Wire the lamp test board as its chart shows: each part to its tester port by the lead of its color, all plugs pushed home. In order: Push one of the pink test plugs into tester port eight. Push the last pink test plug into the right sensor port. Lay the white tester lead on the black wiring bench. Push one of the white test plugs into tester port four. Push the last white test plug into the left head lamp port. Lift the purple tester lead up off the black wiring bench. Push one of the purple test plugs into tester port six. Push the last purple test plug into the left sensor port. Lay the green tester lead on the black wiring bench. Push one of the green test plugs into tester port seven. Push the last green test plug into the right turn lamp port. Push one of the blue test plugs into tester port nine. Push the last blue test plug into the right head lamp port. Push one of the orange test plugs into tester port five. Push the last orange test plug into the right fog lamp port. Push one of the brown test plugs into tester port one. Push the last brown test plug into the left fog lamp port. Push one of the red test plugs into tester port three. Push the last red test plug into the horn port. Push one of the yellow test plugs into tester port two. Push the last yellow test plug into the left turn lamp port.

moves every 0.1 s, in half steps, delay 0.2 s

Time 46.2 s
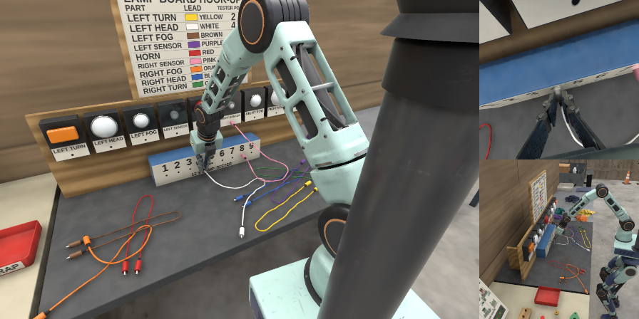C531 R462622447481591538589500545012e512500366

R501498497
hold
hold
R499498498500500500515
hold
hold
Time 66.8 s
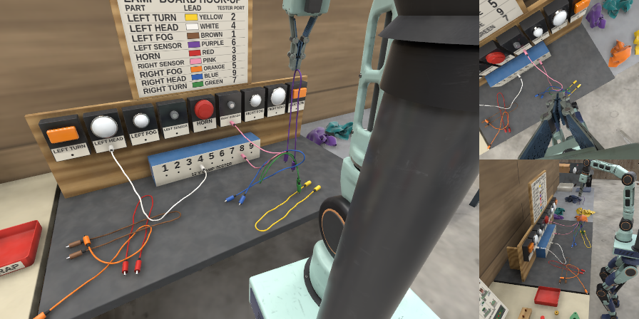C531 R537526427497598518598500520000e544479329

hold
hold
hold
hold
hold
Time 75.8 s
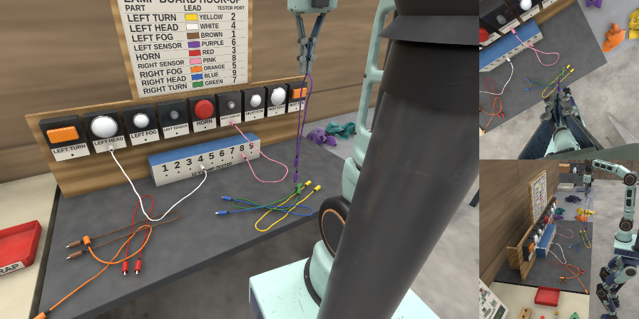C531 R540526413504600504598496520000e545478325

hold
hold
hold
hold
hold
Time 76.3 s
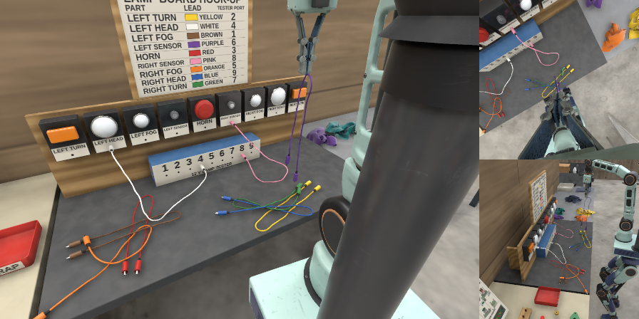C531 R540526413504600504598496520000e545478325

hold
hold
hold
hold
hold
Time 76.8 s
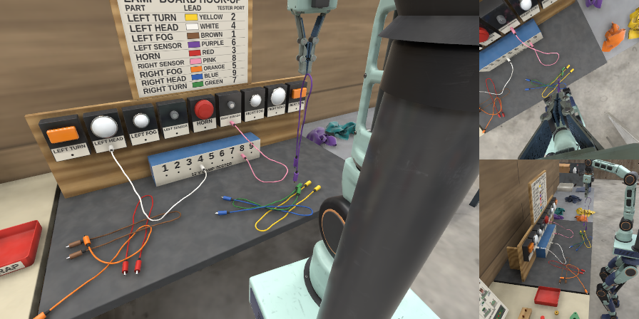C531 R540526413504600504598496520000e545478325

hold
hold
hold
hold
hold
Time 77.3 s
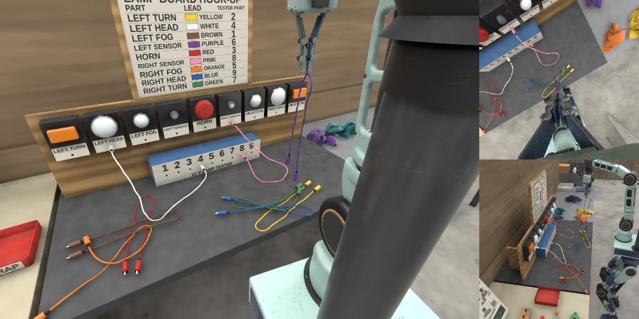C531 R540526413504600504598496520000e545478325

hold
hold
hold
hold
hold
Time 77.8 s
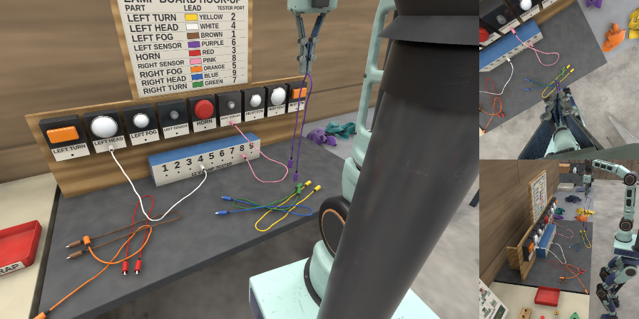C531 R540526413504600504598496520000e545478325

hold
hold
hold
hold
hold
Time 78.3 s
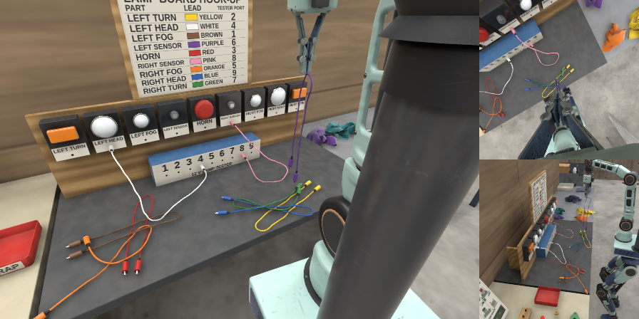C531 R540526413504600504598496520000e545478325

hold
hold
hold
hold
hold
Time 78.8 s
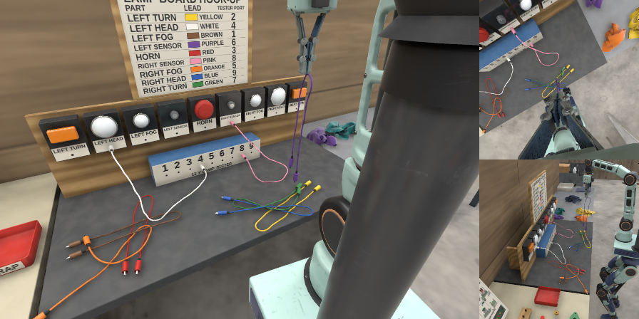C531 R540526413504600504598496520000e545478325

hold
hold
hold
hold
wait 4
R491496504514500503500
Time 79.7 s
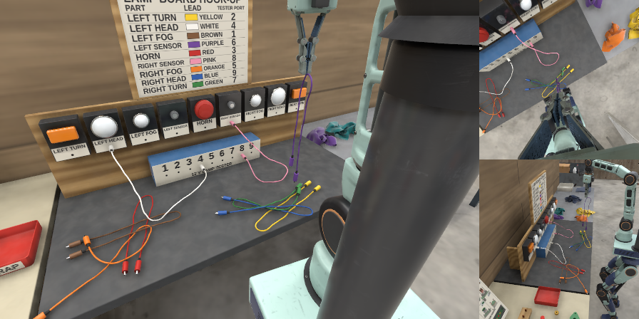C531 R540526413504600504598496520000e545478325

R477494511526498505500e521496451
R460488524517494504500
R443490546503488503500
R437492557498480501500
R435488554501470502500
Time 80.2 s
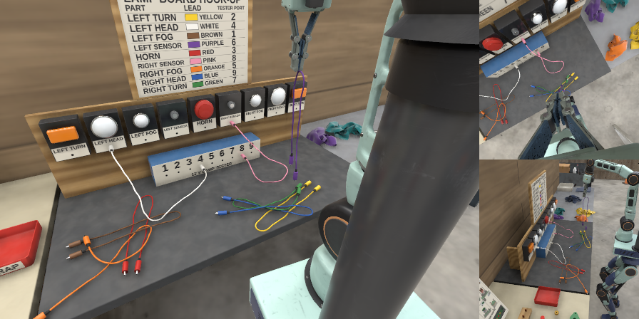C531 R534524416500599515597496523000e546478321

R436486551504466505500
R435490554506464504500
R434496556503464503500
R433500554501466504500
R433512554501466504500
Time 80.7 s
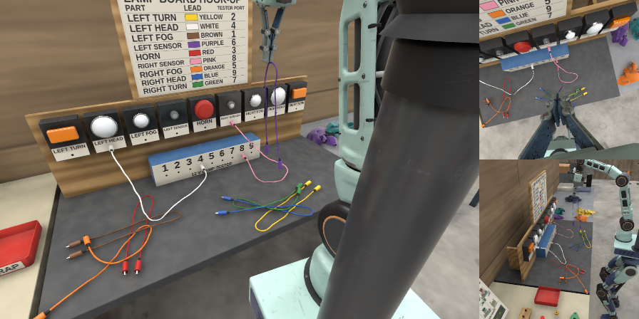C531 R516522432494599515586497550000e537481338

R433528548501464504500
R443562531501462504500
R459594510501460504500
R467612483501470502500
R469616461501484502500
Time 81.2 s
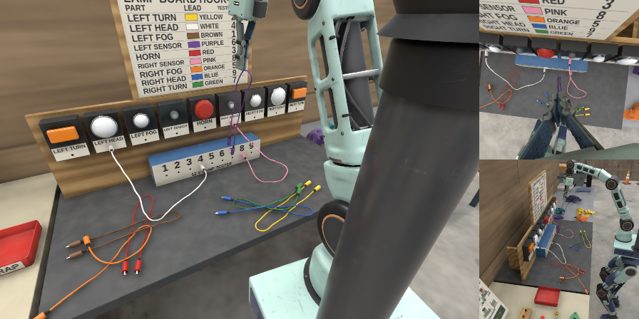C531 R499532443487599511564500577000e530487354

R461612440501492502500
R452602427
R501496504
hold
hold
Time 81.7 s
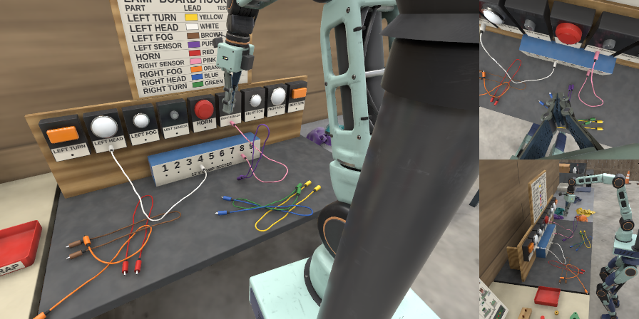C531 R489560431485598509554501584000e531483343

hold
R499496498
hold
hold
R500500500500500500528
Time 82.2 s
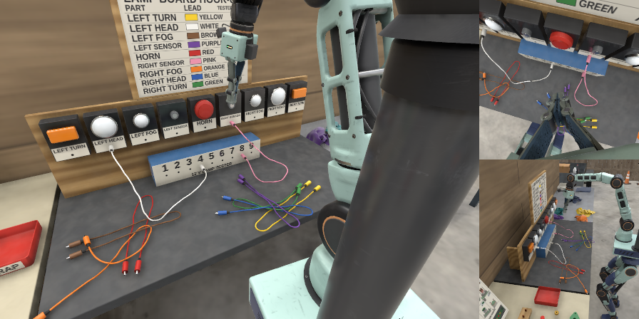C531 R493553436485598510554500584000e531484346

R502508499
R506522498
R509550496501504502500
R515580494504506505500
R520602490508510510500
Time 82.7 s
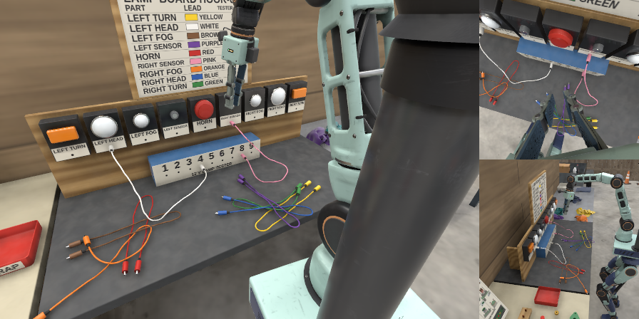C531 R493556436484598510555500584028e531484346

R523616489510514513500
R525618486510516513500
R525620486511516513500
R523618487513516512500
R523618487511516513500
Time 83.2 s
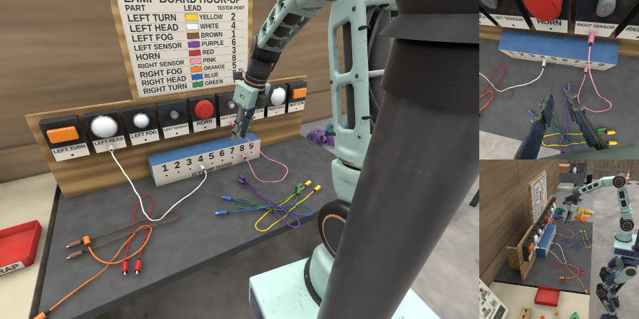C531 R499586433476595519564501577028e534482343

R523614489511514511500
R522600491509510507500
R515568494
R507536495
R501514497
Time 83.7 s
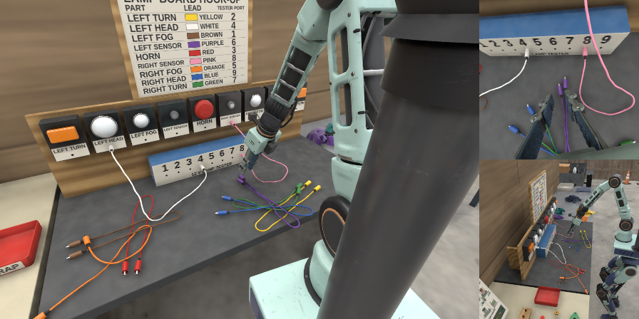C531 R505616430471590531573500569028e538485352

hold
hold
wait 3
R498500501
hold
hold
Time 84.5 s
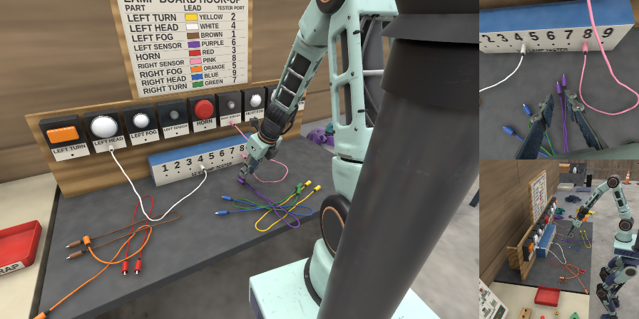C531 R505619430470590531573500569028e539487355

hold
R497508503500502500493
R494516507
R491524510500504500500
R488530513500506500500
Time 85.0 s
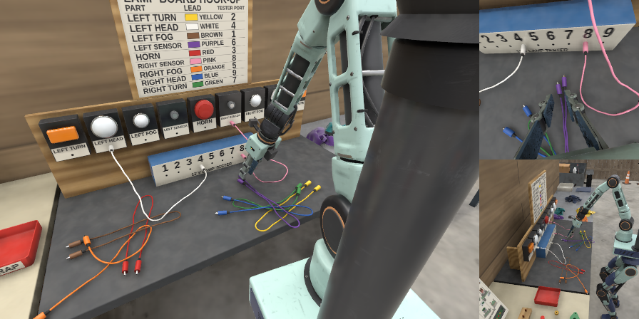C531 R504620431471590531573500568025e539487356

R486536514500506500500
R487534516500504500500
R492524512
R494514507
hold
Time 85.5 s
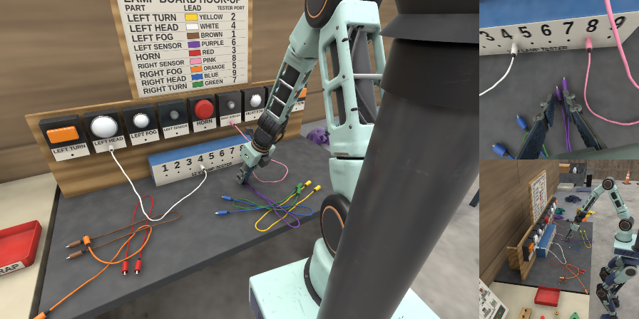C531 R501628434472591532576500565021e538492365

hold
R500500500500500500479
hold
hold
hold
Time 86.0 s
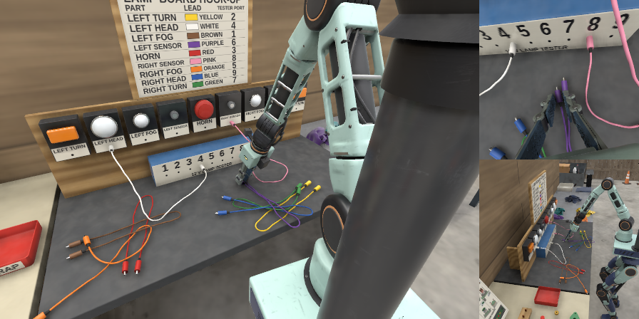C531 R501629435472590532576500565018e539493367

hold
hold
hold
hold
R500490500
R498474501500502500500
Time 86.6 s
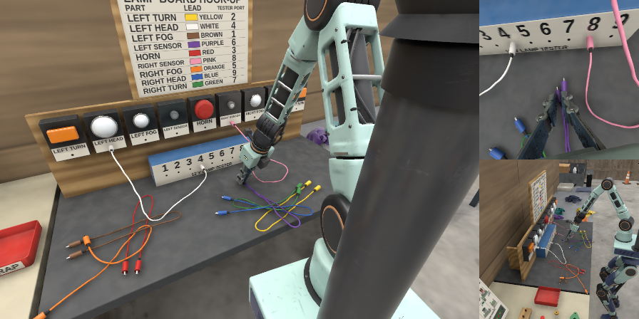C531 R501629435472590532576500565012e539493367

R494440500500508500500
R485414506500516500500
R461440531500524500500
R436486560499530498500
R435526575499526498500
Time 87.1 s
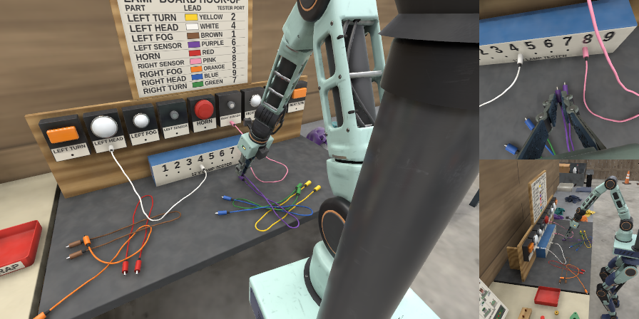C531 R499618435474590534579500561012e532488356

R448540570502516499500
R473532547
R489518526503502501500
R497506508
hold
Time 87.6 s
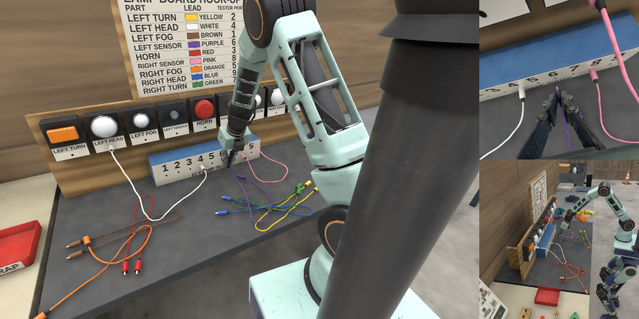C531 R486621451481591537589500545012e513497362

hold
hold
hold
R497498510e490506502
R494496517
R492498518
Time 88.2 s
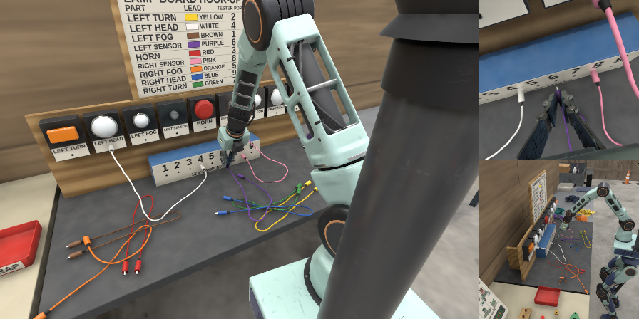C531 R485622452481590538589500545012e513498363

R495500515
R495500515
R492500518
R492500523
R490500523
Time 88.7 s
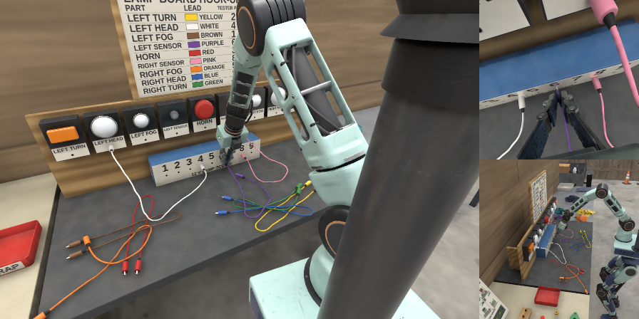C531 R484621456481591538589500545012e510500365

R491500521
hold
R496500512
R500500506
hold
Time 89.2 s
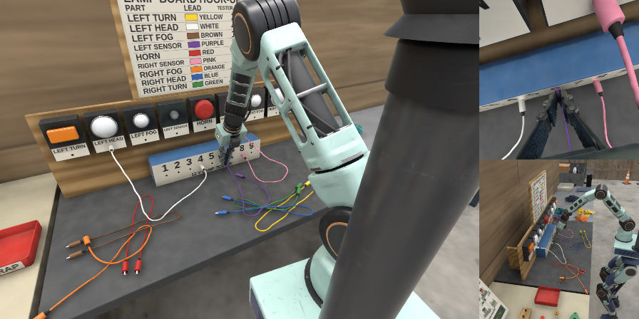C531 R483621458481591536589500545012e509502366

R500500506
hold
hold
R501500502
R504500499
hold
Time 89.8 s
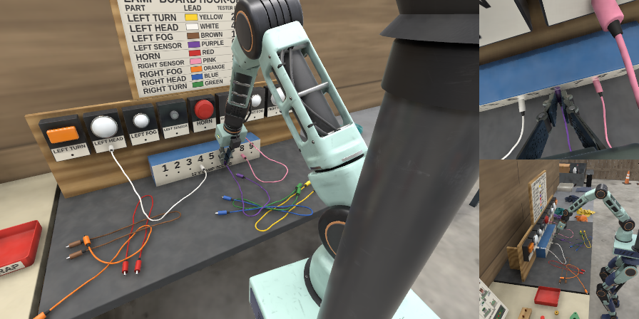C531 R483622457481591537589500545012e509501366

R504500499
hold
hold
R504500499500500500516
R503500501
hold
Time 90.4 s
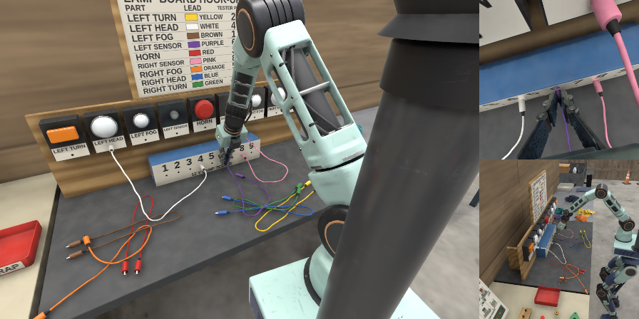C531 R483622457480590538589500545012e510501366

hold
hold
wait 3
R501496497
R503486492
R510464481
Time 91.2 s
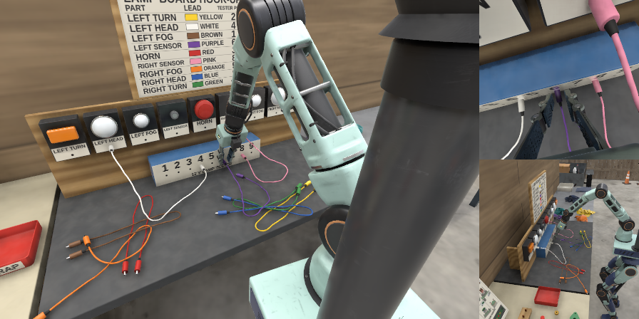C531 R483622458480590538589500545028e510501366

R517448467500496500500
R529452448503478501500
R541470434503462503500
R554496442504454505500e596470492
R558520457504454505500e586490516
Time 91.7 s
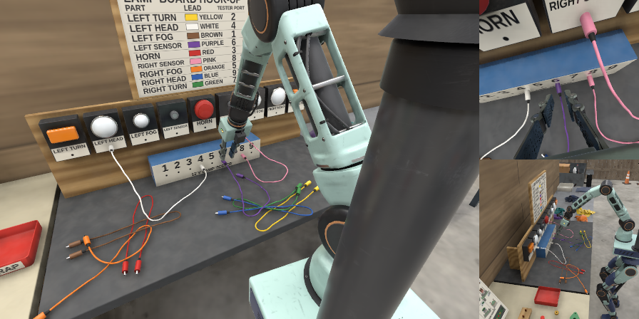C531 R487612450478590538586500551028e518493358

R557538480503458503500e577508538
R558542499501462504500e565522550
R545534506501474504500
R525520503501490502500
R510508498
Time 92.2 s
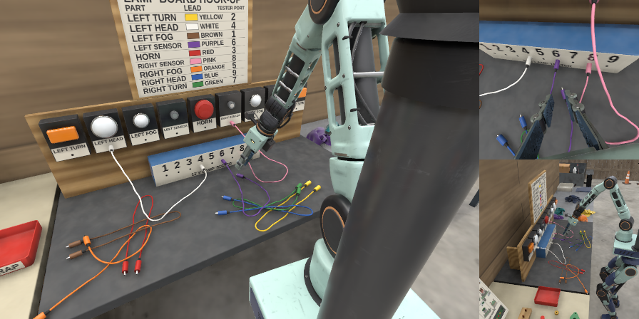C531 R503618441461588529559500581028e540491363

hold
R501502502
hold
hold
hold
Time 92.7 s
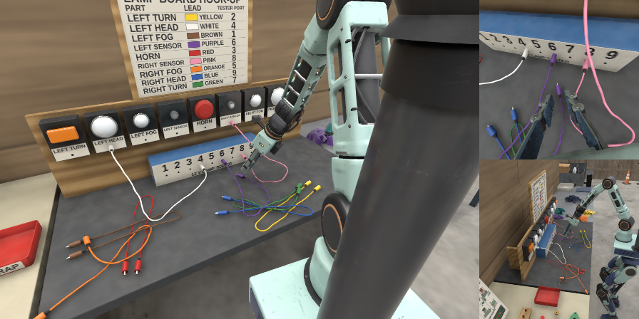C531 R506620442459587527556500583028e543492366

R494510502
R490524506
R482538509
R478544511500502500500
R482534509
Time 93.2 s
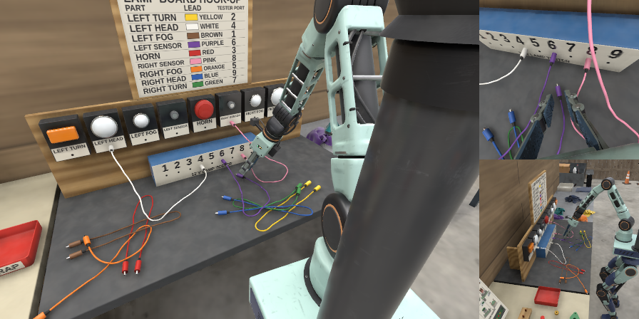C531 R504624443459587527556500583028e543494368

R491518506
R498506501
hold
hold
R500500500500500500472
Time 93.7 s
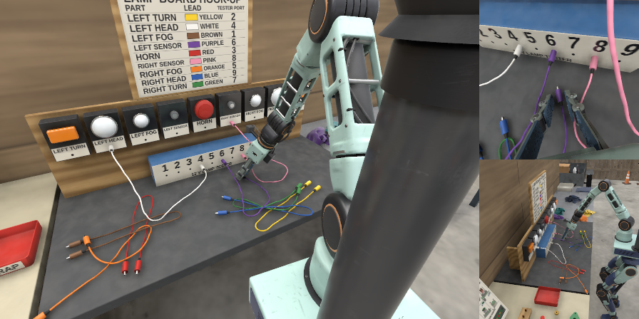C531 R501630444459587528556500583028e543499374

hold
hold
hold
hold
hold
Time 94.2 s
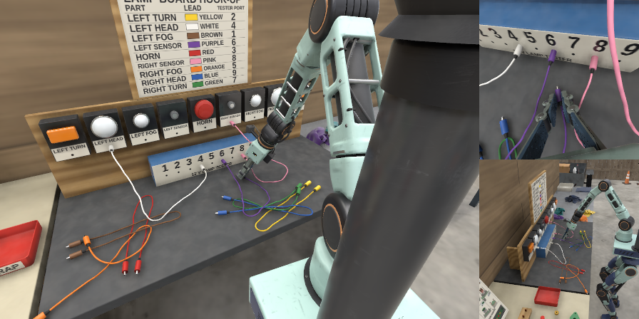C531 R501630444459587528556500583013e543499374

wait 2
R500492500
R502480499
R503452492500502500500
R500422485500506500500
R485400478500512500500
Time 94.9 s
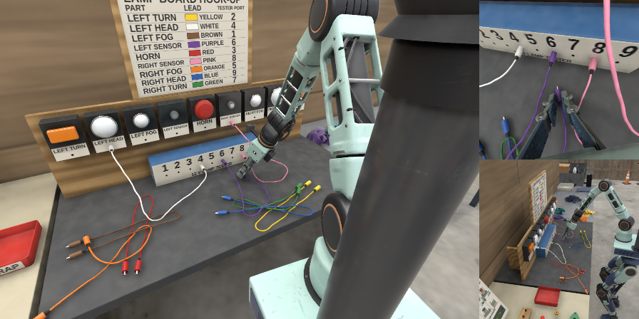C531 R501628444459587528556500583012e543497373

R462394474498520501500
R431408473497526499500
R407426472499526498500
R397446474500526500500
R396458477500526500500
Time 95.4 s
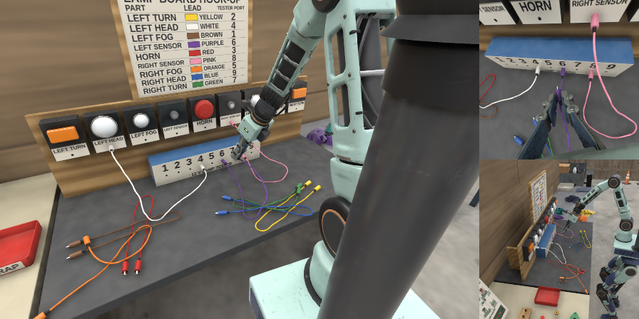C531 R494603438464587533568500574012e535485351

R391464481500526500500
R388464484500528500500
R390466505501526502500e420518478
R393466529501522502500
R418480549501514502500
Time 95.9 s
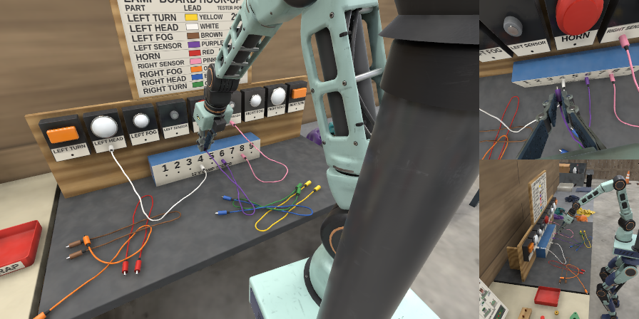C531 R462590432475587541585500553012e515485337

R448492559501506502500
R473500545
R486502525
R496500510
R499500503
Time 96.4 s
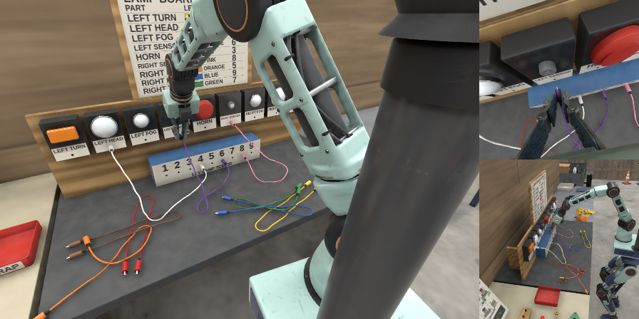C531 R446587444478588543589500545012e503493343

hold
hold
R496504506
R492506512
R491506516
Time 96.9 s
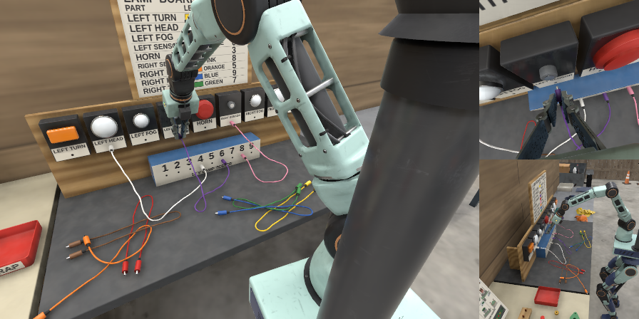C531 R445587445478587544589500545012e503493344

R494502517
R494500517
R491500521
R490502523
R489500526
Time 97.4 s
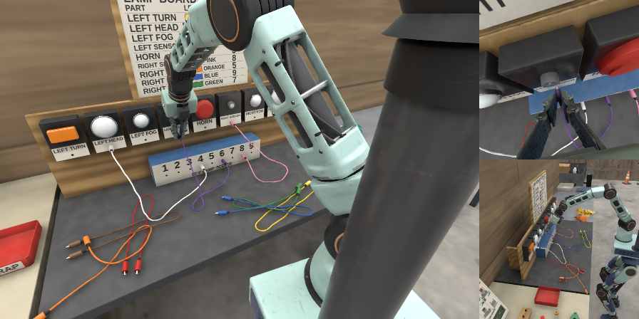C531 R443587448478588543589500545012e501496347

hold
hold
R494500513
R497500508
R498500507
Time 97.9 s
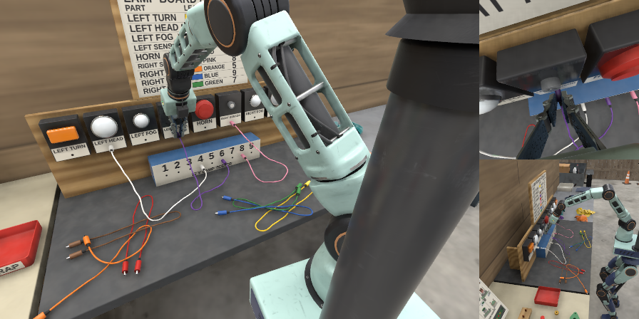C531 R443588449479588542589500545012e500497349

hold
hold
R498496507495500498500
R498494507489500494500
R496496510491502495500
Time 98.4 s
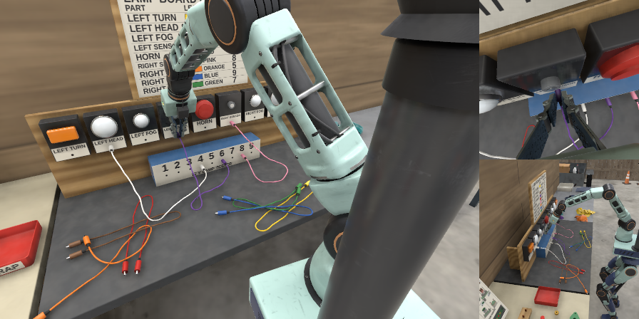C531 R443588449478588543589500545012e500496348

R494498513
R495500515
R494500513
R497500508
R501498502
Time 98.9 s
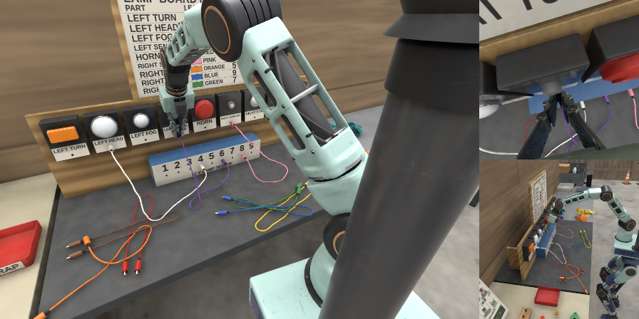C531 R442587450482592536589500545012e498500352

R500498500
hold
hold
R502498499
R502500499
R503500497
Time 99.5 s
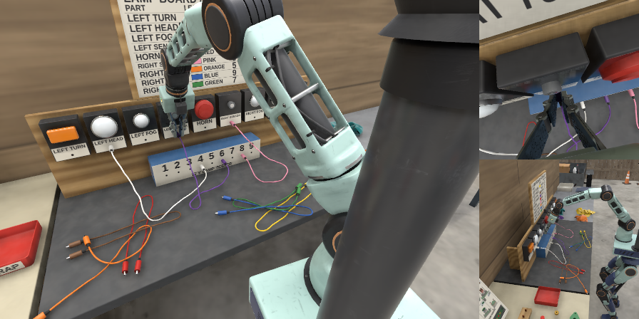C531 R442587450482591537589500545012e499499351

hold
hold
R502500499500500500515
hold
hold
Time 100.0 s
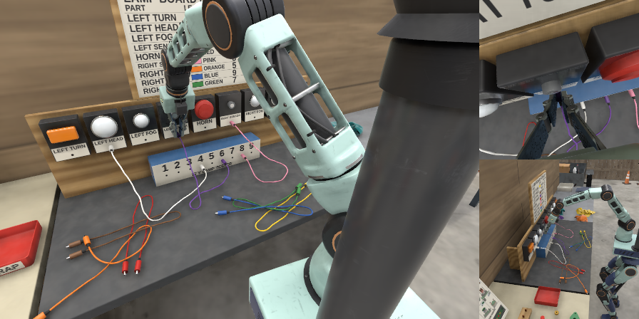C531 R442587450481591537589500545012e499498351

R500500500
hold
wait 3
R501494497
R504482490
R512460471
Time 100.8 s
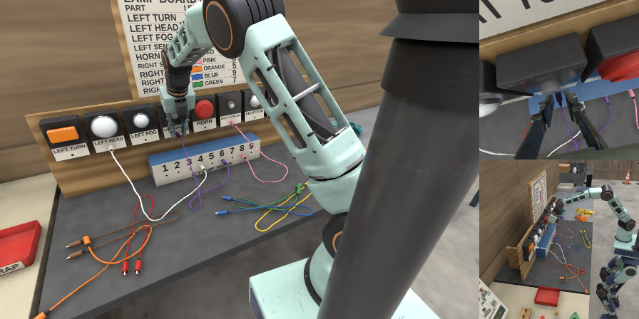C531 R443587450481591538589500545028e499498351

R525444449497496499500
R542450421495486498500
R555472401494478496500
R565506399491470493500
R572534411488466492500
